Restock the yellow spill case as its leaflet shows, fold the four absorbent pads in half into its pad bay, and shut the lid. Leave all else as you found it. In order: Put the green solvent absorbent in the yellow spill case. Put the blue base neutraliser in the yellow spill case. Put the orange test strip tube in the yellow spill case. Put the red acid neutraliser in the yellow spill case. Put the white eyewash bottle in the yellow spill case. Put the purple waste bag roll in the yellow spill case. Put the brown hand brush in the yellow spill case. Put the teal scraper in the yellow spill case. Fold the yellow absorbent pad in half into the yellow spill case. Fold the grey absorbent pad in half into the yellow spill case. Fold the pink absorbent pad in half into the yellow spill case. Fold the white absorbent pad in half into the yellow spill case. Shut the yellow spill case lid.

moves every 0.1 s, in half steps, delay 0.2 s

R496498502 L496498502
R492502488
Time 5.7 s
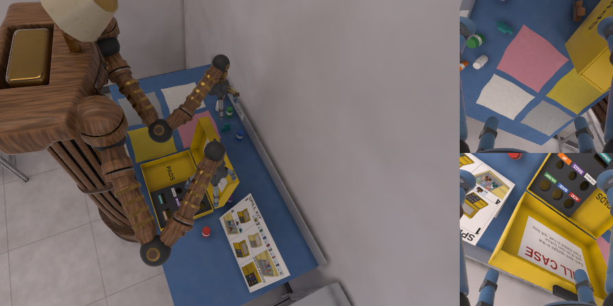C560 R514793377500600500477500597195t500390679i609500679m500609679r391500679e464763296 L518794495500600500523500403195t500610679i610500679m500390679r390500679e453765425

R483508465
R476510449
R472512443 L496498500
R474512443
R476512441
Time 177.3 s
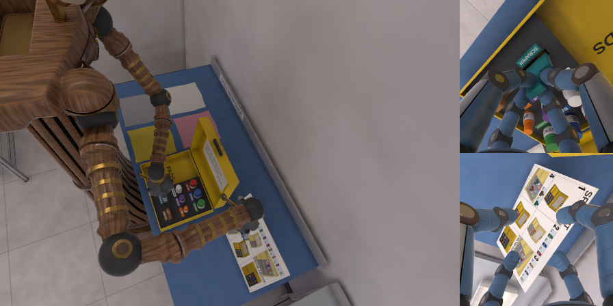C560 R547788333502598517599495514079t500451679i550500679m500549679r450500679e453692281 L452862387500600503459497591024t500522678i514500678m501478679r488500679e443786490

L496512502t502487493
L496514502t502487493
L498516502500498500500t502487493
L500516502t502487493
L498514500t503487493
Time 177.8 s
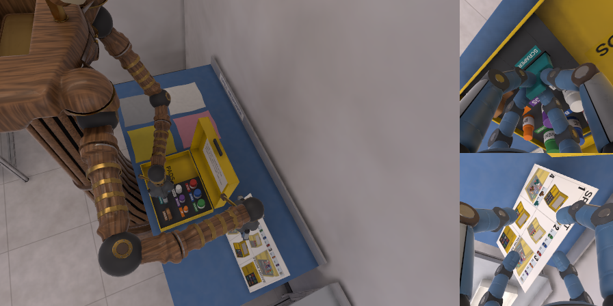C560 R547788333502598517599495514079t500451679i550500679m500549679r450500679e453692281 L451866387500600503459497591024t500522678i514500678m501478679r488500679e443786489

L498514502t503487493
L498514502t503487493
L498514502t503487493
L498512502t503487493
L498508502t503487493
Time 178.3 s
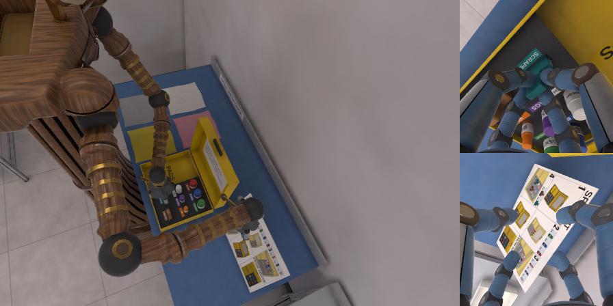C560 R547788333502598517599495514079t500451679i550500679m500549679r450500679e453692281 L452870387500600503458497591024t500522678i514500678m501478679r488500679e442787489

L498504502t503487493
Lt503487493
Lt503487493
Lt502488494i485498492r525500483
Lt501494497i493499496m498509496r513500493
Lt500501500i499500500m500500501r500501500
Li501500500m500499500r499500500
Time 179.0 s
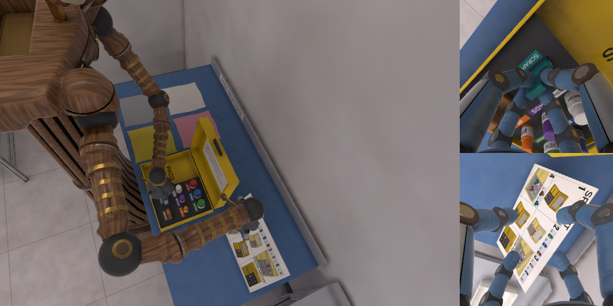C560 R547788333502598517599495514079t500451679i550500679m500549679r450500679e453692281 L452872387500600503458497591024t500522678i514500678m501478679r488500679e441787488

Lt500502500i502500500m500499500r499500500
Lt500502499i502500499m500498499r499500499
Lt500503499i503500499m500497499r497500499
Lt500508500i513500500m499491499r485500499
Lt500511501i516499501m499489500r480500500
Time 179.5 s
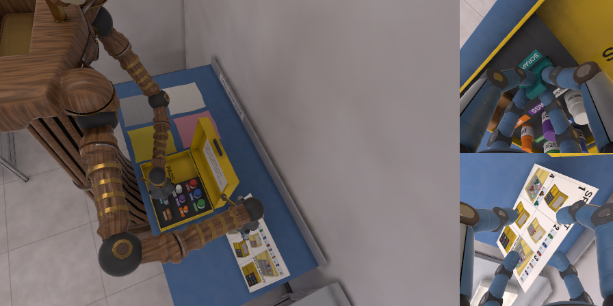C560 R547788333502598517599495514079t500451679i550500679m500549679r450500679e453692281 L452872387500600503458497591029t500525679i516501679m501476679r486500679e441787488

Lt500507501m499492501
Lt500502500m499497501r491500501
Li503500500
Li502500500
hold
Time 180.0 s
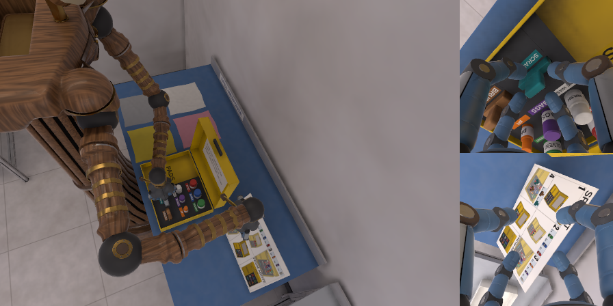C560 R547788333502598517599495514079t500451679i550500679m500549679r450500679e453692281 L452872387500600503458497591050t500535679i532500679m500466679r467500679e441787488

hold
L498478502
L498456504e516490501
L496436510e518490509
L497428520500498502500t500502500i502500500m500498500r498500500e513494516
L495428538500494502500e501504532
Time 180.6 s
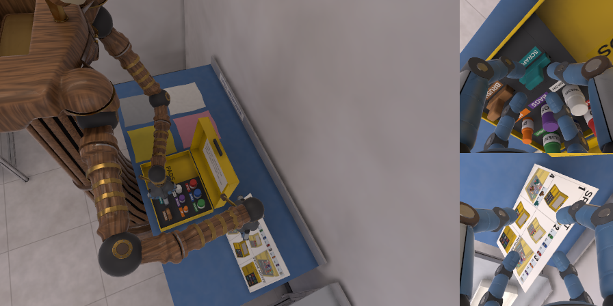C560 R547788333502598517599495514079t500451679i550500679m500549679r450500679e453692281 L452866388501600503458498591048t500534679i534500679m500466679r467500679e442787489

L496436558500490502500t500502500i502500500m500498500r497500500e490510548
L497450574500486504500t500502500i502500500m500498500r497500500e482514561
L495462580500486504500r498500500e503500570
L495466584500486504500t500503500i503500500m500497500r497500500e537478579
L497464590500486504500t500501500i502500500m500498500r499500500e557458588
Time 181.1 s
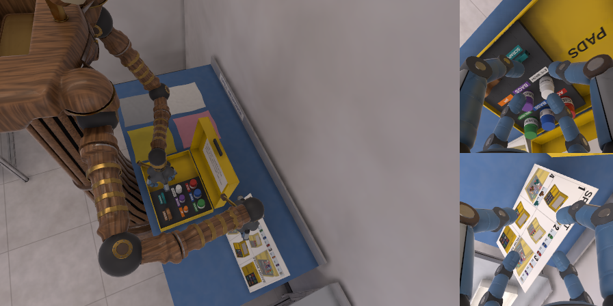C560 R547788333502598518599495514079t500451679i550500679m500549679r450500679e453692281 L451849401498600500451499587053t500537679i536500679m500464679r463500679e440789502

L496464594500484506500t500504500i504500500m500496500r496500500e537464589
L494466594500484508500t500501500i502500500m500498500r498500500e505480586
L492468592500486506500t500504500i505500500m500495500r495500500
L491466590500486506500t500501500i502500500m500498500r498500500
L491466590502486506500t500504500i504500500m500496500r496500500
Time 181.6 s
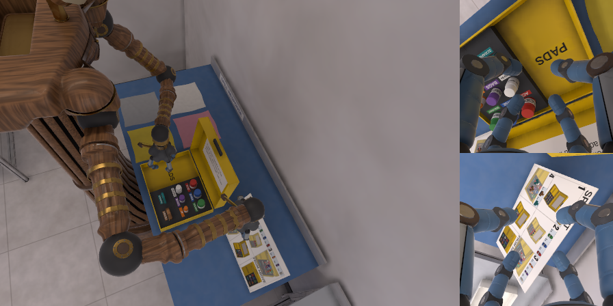C560 R548788333502598518599495514079t500451679i550500679m500549679r450500679e453692281 L450840425495600497439499579061t500540679i540500679m500460679r460500679e446783528

L496470594502490504500t500503500
L498474594502494504500
L500476592502496504500
L500478592
L498480592
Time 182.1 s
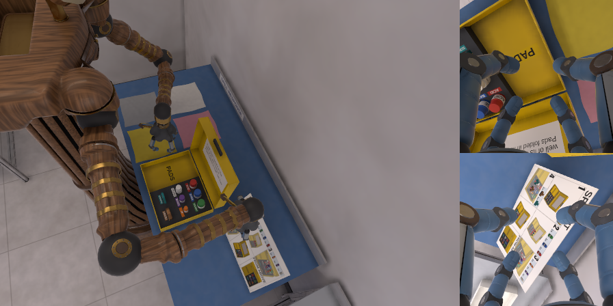C560 R547788333502598518599495514079t500451679i550500679m500549679r450500679e452692281 L449831450493600496432498574069t500544679i544500679m500456679r456500679e439777552

L496480594
L496480594
L496478594
L494476592500498502500
L504476592500494502500
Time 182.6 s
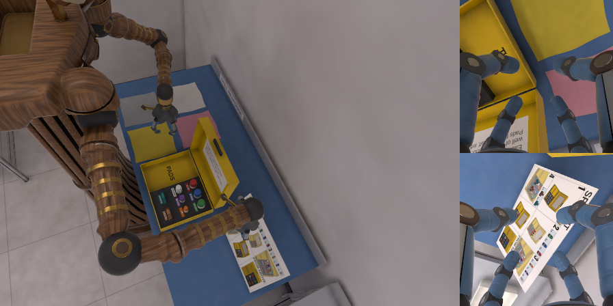C560 R547788333502598518599495514079t500451679i550500679m500549679r450500679e452692281 L449826475492600496432498573069t500545679i544500679m500456679r456500679e431764576

L517478589500488502500
L533480579500478504500
L545482566500470506500
L552486552500466508500
L554486538500464508500
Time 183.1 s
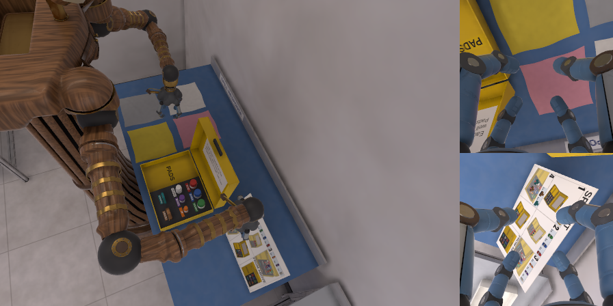C560 R547788333502598517599495514079t500451679i550500679m500549679r450500679e452692281 L454820497491599494423496564069t500545679i544500679m500456679r456500679e416750595

L553488532500466506500
L553490530502466506500
L553490530502466506500
L551490530500466504500
L547488528500468504500
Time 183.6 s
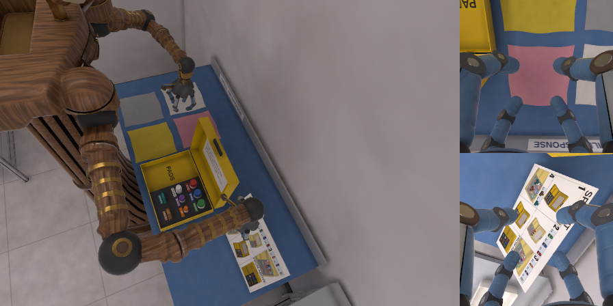C560 R547788333502598517599495514079t500451679i550500679m500549679r450500679e452692281 L469816507486599491407490535069t500545679i544500679m500456679r456500679e413750595

L541488526500472504500
L533490521500478502500
L525494515500484502500
L512496510500490500500
L502498504
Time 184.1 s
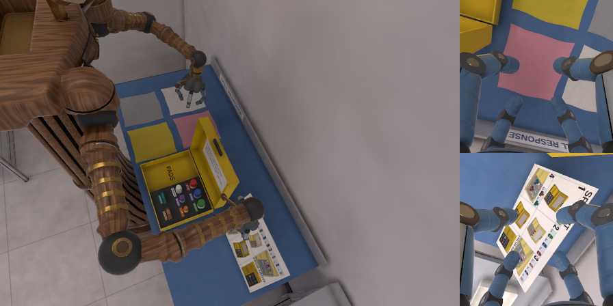C560 R547788333502598517599495514079t500451679i550500679m500549679r450500679e452692281 L481813513484598487402486510069t500545679i544500679m500456679r456500679e415752594

hold
hold
L498500502500500500500
hold
B496502497
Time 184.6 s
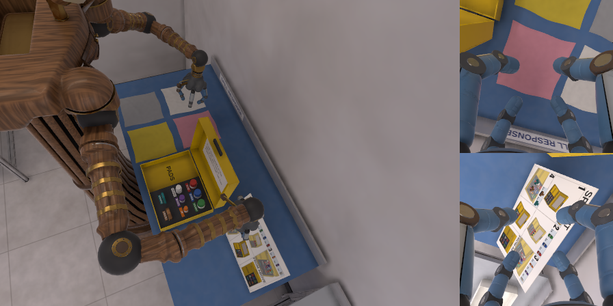C560 R547788333502598517599495514079t500451679i550500679m500549679r450500679e452692281 L482813514485598486401486507069t500545679i544500679m500456679r456500679e415752593

B487508490
B476514482
B467520476
B458526470
B452530464
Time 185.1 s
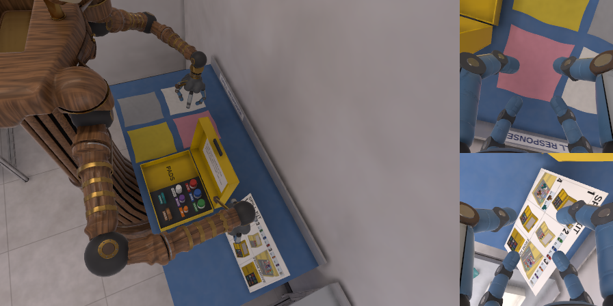C560 R537789329502598517599496510079t500451679i550500679m500549679r450500679e441692281 L478814512483598487402485511069t500545679i544500679m500456679r456500679e414752594

B448532460
B446534459
B446534460
B449532461
B453530464
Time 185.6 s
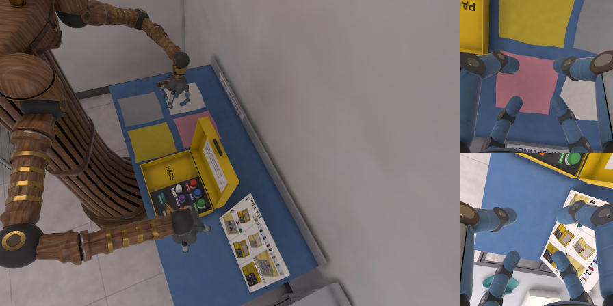C560 R487788320506598517600495496079t500451679i550500679m500549679r450500679e390692285 L456813509482598489404485525069t500545679i544500679m500456679r456500679e405752599

B459526468
B467520475
B476514482
B487508490
hold
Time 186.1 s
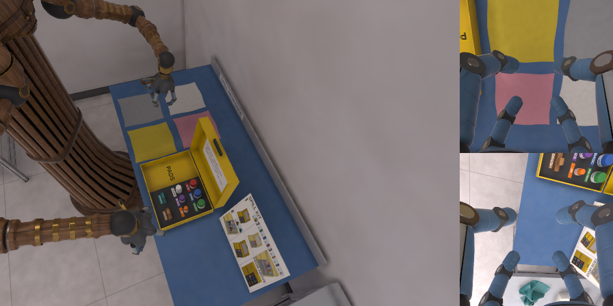C560 R447787318508598516599495484079t500451679i550500679m500549679r450500679e345692295 L438813510481598491408486536069t500545679i544500679m500456679r456500679e399752604

hold
hold
hold
hold
hold
